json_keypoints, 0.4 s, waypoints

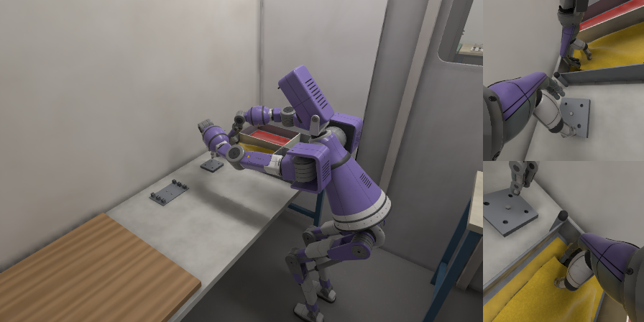R 700 -126 837, -29 -6 -96, 94 20 -29, 34, tips 15 23 124, 21 72 125, 4 72 125, -12 71 122. L 700 67 904, -6 8 -99, -58 81 10, 70, tips 15 -4 125, 21 -89 125, 4 -89 125, -13 -90 122. Base. Camera -335 1154 1760, 52 -68 -52, -80 -60 -2
{"right": {"points": [735.1, -118.9, 951.4, 675.0, -131.6, 844.8, 725.9, -120.9, 828.7], "thumb": [14.9, 22.6, 124.1], "index": [21.1, 71.9, 125.2], "middle": [4.1, 72.0, 125.1], "ring": [-12.0, 71.4, 121.9]}, "left": {"points": [707.3, 57.1, 1023.1, 673.9, 103.0, 908.2, 726.3, 30.6, 899.2], "thumb": [14.8, -4.3, 124.7], "index": [20.7, -88.9, 125.4], "middle": [4.1, -89.2, 125.2], "ring": [-12.8, -90.2, 121.8]}, "base": [0.0, 0.0, 0.000]}

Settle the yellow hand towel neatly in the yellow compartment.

{"right": {"points": [729.0, -119.4, 955.2, 676.3, -131.3, 845.9, 716.5, -122.0, 834.0], "thumb": [14.9, 26.8, 124.1], "index": [21.2, 66.5, 125.2], "middle": [4.1, 65.7, 125.1], "ring": [-12.0, 64.3, 121.9]}, "left": {"points": [707.3, 57.1, 1023.1, 673.9, 103.0, 908.3, 726.3, 30.5, 899.2], "thumb": [14.9, -3.9, 124.7], "index": [20.7, -88.7, 125.4], "middle": [4.1, -88.8, 125.2], "ring": [-12.8, -90.0, 121.8]}, "base": [-0.1, 0.0, 0.000]}
